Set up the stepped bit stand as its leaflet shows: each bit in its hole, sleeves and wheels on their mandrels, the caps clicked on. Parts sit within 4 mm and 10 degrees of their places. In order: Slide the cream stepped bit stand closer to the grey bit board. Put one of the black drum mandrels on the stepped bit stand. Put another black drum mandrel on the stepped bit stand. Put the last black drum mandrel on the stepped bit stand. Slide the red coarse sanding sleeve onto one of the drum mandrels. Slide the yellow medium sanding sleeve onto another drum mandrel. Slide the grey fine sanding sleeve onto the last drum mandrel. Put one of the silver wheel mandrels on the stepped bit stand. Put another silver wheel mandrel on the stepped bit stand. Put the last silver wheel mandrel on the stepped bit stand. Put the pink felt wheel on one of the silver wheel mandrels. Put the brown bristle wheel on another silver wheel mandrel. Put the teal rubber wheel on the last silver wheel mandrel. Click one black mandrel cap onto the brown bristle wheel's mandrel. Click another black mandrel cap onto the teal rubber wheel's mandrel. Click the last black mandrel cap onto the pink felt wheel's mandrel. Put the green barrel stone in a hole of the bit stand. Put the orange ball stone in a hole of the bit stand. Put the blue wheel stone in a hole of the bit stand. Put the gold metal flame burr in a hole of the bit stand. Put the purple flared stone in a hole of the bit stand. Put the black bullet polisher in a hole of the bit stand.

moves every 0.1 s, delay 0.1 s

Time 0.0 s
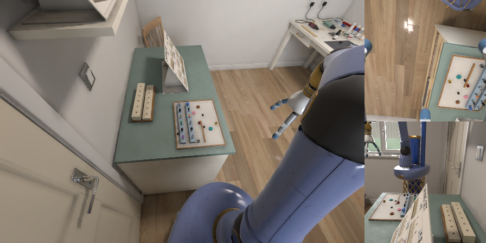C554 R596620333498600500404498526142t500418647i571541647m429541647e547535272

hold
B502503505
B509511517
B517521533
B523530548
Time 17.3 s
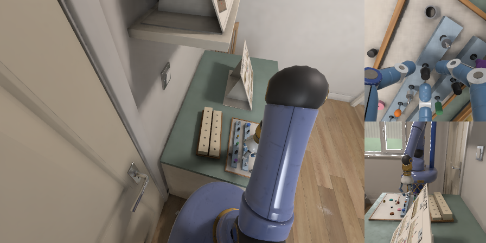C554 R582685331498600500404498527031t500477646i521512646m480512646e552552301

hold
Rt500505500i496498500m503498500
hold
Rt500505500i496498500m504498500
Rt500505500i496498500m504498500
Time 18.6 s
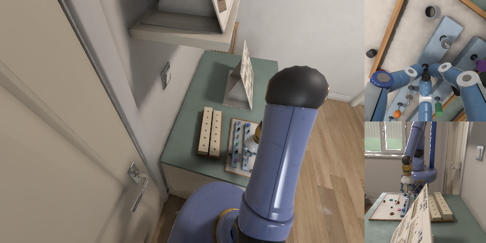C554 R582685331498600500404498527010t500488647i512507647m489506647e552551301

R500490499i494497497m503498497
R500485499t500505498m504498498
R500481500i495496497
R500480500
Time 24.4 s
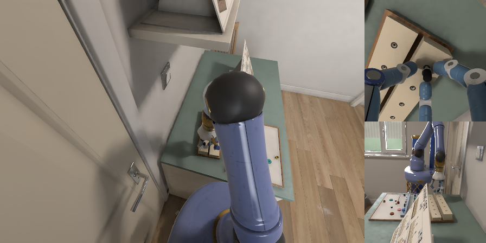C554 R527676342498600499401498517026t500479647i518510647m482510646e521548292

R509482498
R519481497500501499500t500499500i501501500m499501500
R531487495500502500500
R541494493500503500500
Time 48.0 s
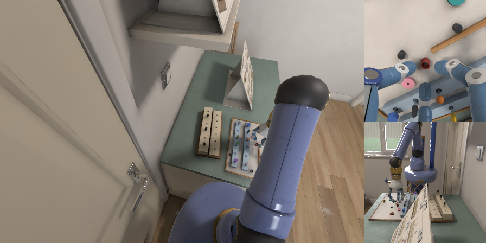C554 R602684349498600499402498481029t500477646i520511647m480511647e564562308

R500500500500515500500
R500501500500515500500
R500502500500515500500
R500505500500511500500
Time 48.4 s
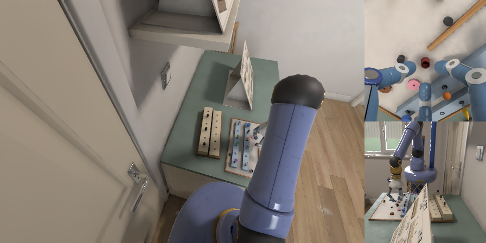C554 R602684349498600499400498504029t500477646i520511647m480511647e562562309

R500507500500507500500
hold
R500501500500501500500
hold
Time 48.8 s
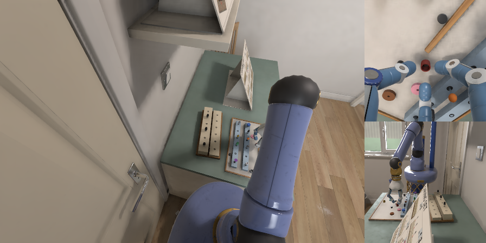C554 R603686349498600499401498514029t500477646i520511647m480511647e562564311

hold
R500505500
R500510500
R500511500
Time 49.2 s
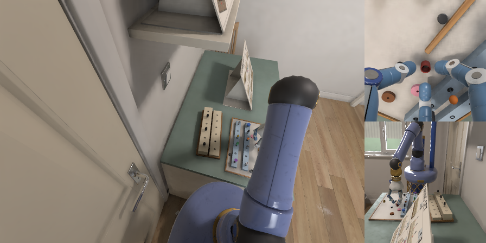C554 R602689349498600499401498514029t500477646i520511647m480511647e563565311

R500509500
R500506500
R500504500
R500502500
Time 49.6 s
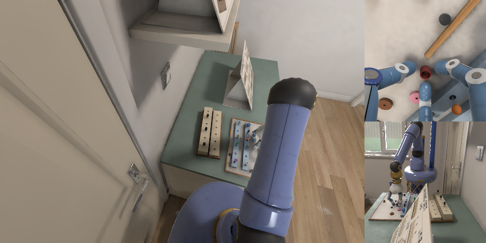C554 R602692349498600499401498514029t500477646i520511647m480511647e564567312

hold
Rt500503500i497498500m502499500
Rt500505500i495497500m504498500
Ri495497500m504498500
Rt500505500i495497500m504498500
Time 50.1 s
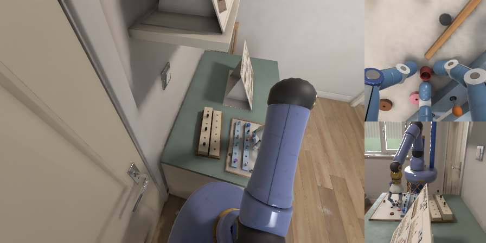C554 R602692350498600499401498514023t500481646i517509647m483510647e564567313

Rt500505500i495497500m504497500
Rt500505500i495497499m504497500
Rt500505500i494497499m505497500
Rt500501500i498499499m502499499
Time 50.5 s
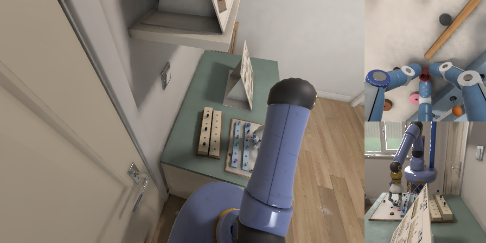C554 R602692350498600499401498514013t500486647i512507647m486507647e564567312

Rt500503498i494497497m506497497
Rt500505496i492495495m508496495
Ri493496496
R500497500
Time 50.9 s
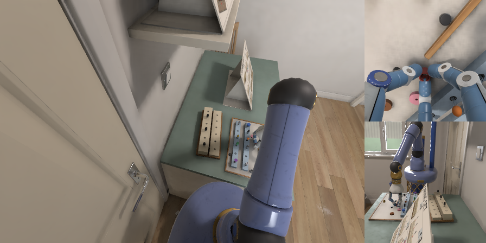C554 R602692349498600499401498514011t500487646i511506647m487507646e564567312

R500494500t500505498m506497497
R500491500e494496498
R500488500
R499486500
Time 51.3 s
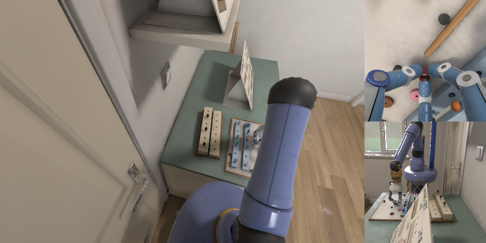C554 R602689349498600499401498513011t500487646i511506646m487507646e562565311

R500486499
R500492499
R500498500
hold
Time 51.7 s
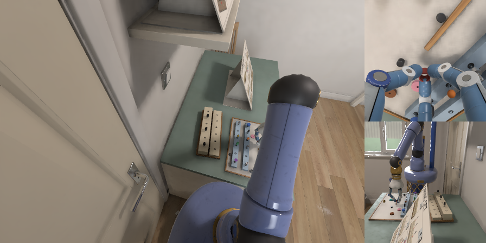C554 R602684349498600499401498514011t500487646i511506646m487507646e561563310

hold
R495494499
R488487498
R475483497
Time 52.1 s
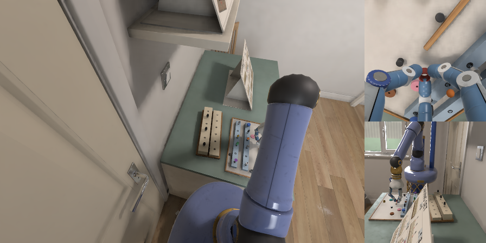C554 R601683349498600499401498514011t500487646i511506646m487507646e559560308

R463483497
R455484496500501500500
R450486495e468483486
R448487495e467485486
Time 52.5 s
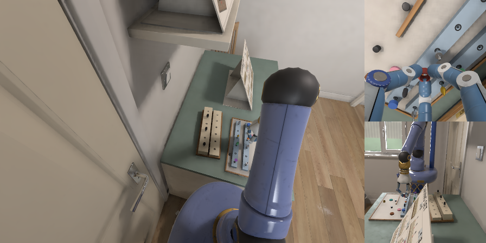C554 R584675348498600500401498514011t500487646i511506646m487507646e547552302

R447487496499501501500m506496497
R449488496
R449489495
R449489495
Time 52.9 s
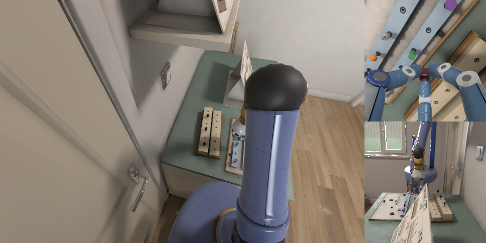C554 R561670346498600500401498515011t500487646i511506646m487507646e535546294

R448489496
R449492495499501500500e476495484
R451496495e477498487
R459502496e483501493
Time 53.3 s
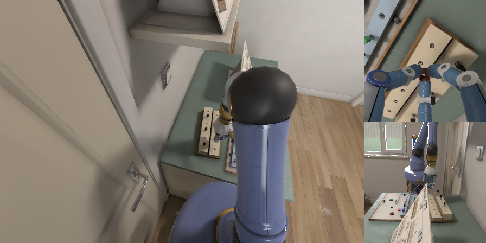C554 R538666343499600499401499516011t500487646i510506646m487507646e525544287

R470507497e487503499
R484510498500500501500
R494511499
R499509500
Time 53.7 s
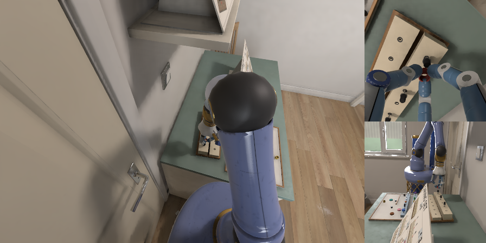C554 R527669342498600499401498517011t500487646i510506646m487507646e521545288

R500505500
R500502500
hold
hold
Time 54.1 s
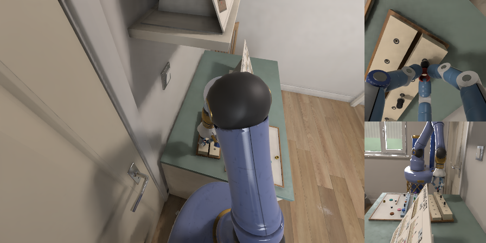C554 R527671342498600499401498516011t500487646i510506646m487507646e521546289

hold
R500501499
R500503498
R500504499
R500503500
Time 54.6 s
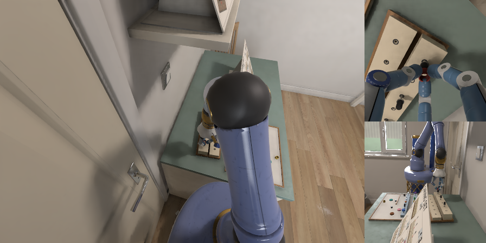C554 R526672342498600499401498516011t500487646i510506646m487507646e521546290

R500502500
R500502499i495496497m507496496
R500503499
R500504500
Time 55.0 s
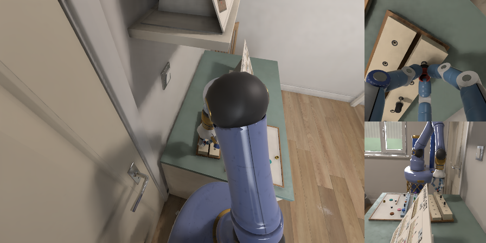C554 R526674342498600499401498516010t500487646i511506646m487507646e520547290

R500504500
R500504500
R500504500
R500504500
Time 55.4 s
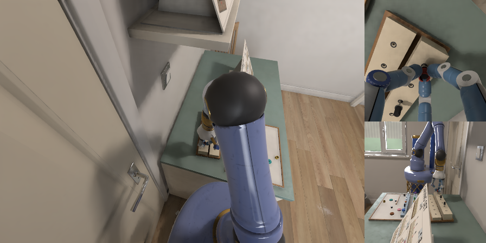C554 R526676342498600499401498516010t500487646i511505646m487507646e520548292

hold
hold
Rt500504499i496498498m505497498
Rt500501499i498499499m502499499
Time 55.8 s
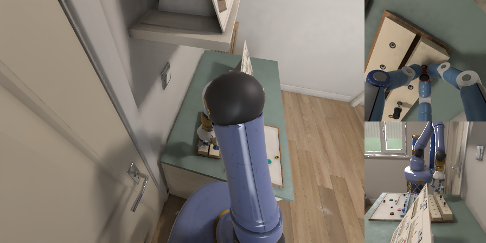C554 R526676342498600499401498516012t500486646i511506646m487507646e520548292

Rt500499500i501500500m499500500
Rt500499500i501501500m499501500
Rt500498500i502501500m498501500
Rt500498500i502501500m498501500
Rt500495500i506504500m495503500
Rt500495500m497502500
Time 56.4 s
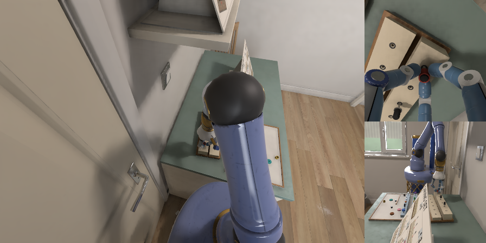C554 R526676342498600499401498516017t500484646i513507646m485508646e520548292

hold
Ri502502500m499501500
R500498500
R502492499500501500500
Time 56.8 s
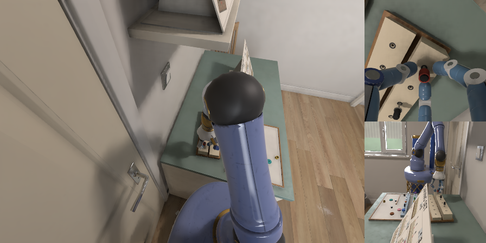C554 R526676342498600499401498516026t500479646i518510646m482510646e520548292

R507485499500502500500
R520484498500506500500
R533487497500512500500t500498500i501501500m499501500
R544493495500515500500e514496499
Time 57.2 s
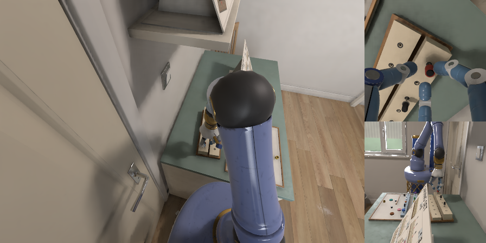C554 R533670341498600499403498524026t500479646i518511646m481511646e525544288

R550499494500517500500e515499504
R551502494500518500500e517501508
R552504493500518499500
R552505493500518499500
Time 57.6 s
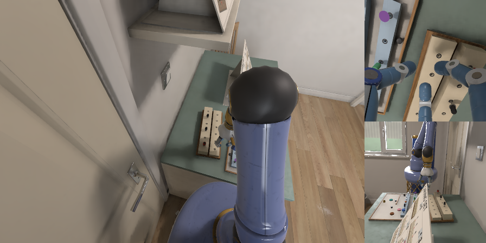C554 R555670339497600500412497548029t500477646i519511646m481511646e532545291

R552505494500517499500
R552506494500517500500
R552506494500518500500
R552505494500518499500e520512516
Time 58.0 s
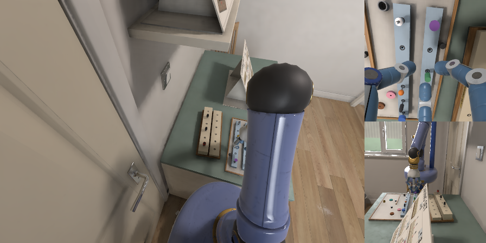C554 R578673336497600501428497570029t500477646i519512646m481511646e543548297

R551505493500517499500e520513516
R551507494500517499500
R552508494500518499500
R552510494500518500500
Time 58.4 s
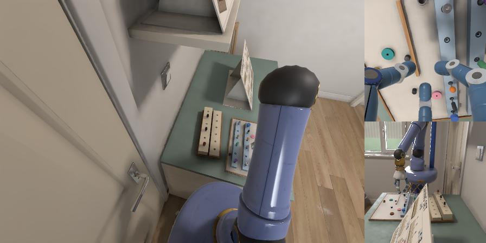C554 R601676333498600501450498586029t500477646i519512646m481511646e554555304

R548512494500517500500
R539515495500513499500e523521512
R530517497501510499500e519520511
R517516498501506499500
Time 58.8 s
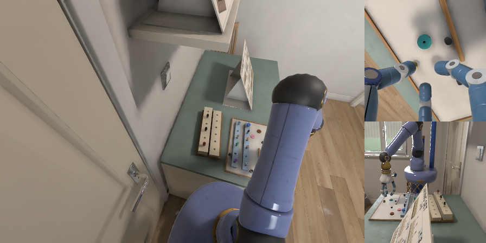C554 R621682331498600501471499596029t500477646i519512646m481511646e566564310

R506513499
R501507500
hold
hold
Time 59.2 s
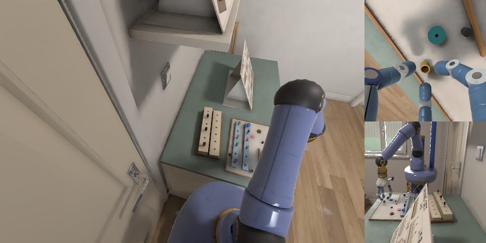C554 R624687331498600502474498597029t500477646i519512646m481511646e568567311

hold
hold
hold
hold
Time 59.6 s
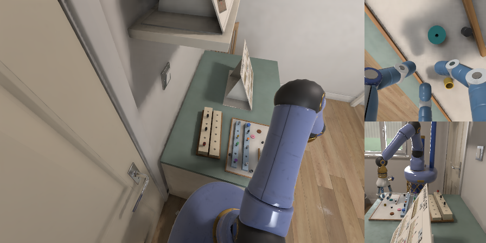C554 R624687331499600502474498597029t500477646i519512646m481511646e568567311

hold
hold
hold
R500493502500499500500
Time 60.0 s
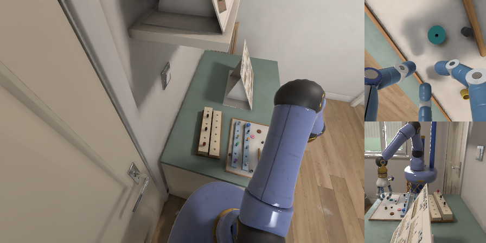C554 R624686331499600502474498597029t500477646i519512646m481511646e568567311

R500486504500496500500
R499484508500490500500
R498487513500485500500
R499491515500484500500
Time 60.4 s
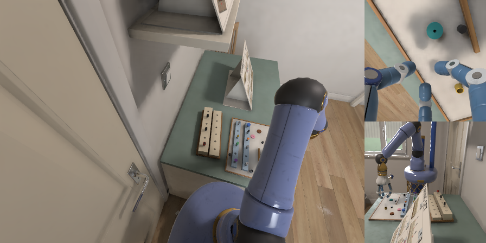C554 R624681334498600502464498593029t500477646i519512646m481511646e566564309

R499494515500483500500
R499496514500483500500
R499498514500483500500
R499499515500483500500
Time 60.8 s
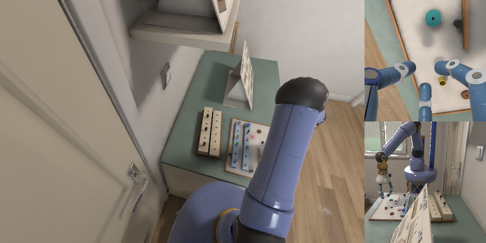C554 R623679340498600501441498581029t500477646i519512646m481511646e567564310

R499499514500484500500e500505504
R499500514500484500500
R499501515500483500500
R499504514500484500500
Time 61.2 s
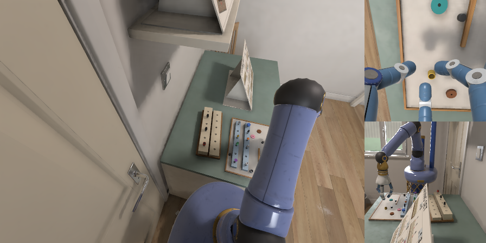C554 R622679347498600500422498563029t500477646i519512646m481511646e568567311

R499506514500484500500
R498510513501485500500
R499514511501487500500
R500514506500493500500
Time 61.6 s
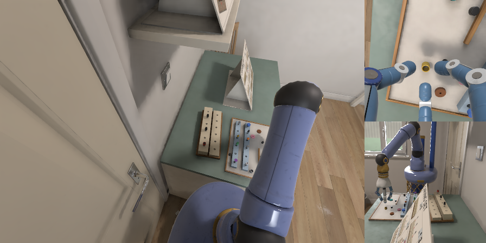C554 R621682352498600500410498543029t500477646i519512646m481511646e570571313

R500511503500497500500
R500506500
hold
hold
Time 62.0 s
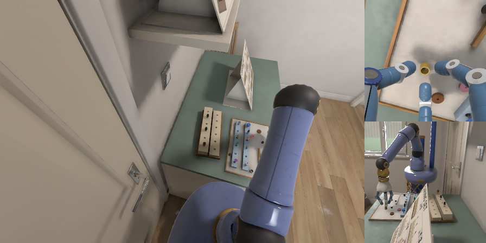C554 R621686353498600499408498538029t500477646i519512646m481511646e571573314

hold
R499504504
R499509506
R499511505
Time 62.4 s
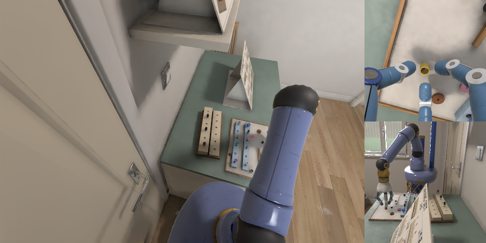C554 R621688355498600499408498539029t500477646i519512646m481511646e571575315

R500510501
R500507500
R500505500
hold
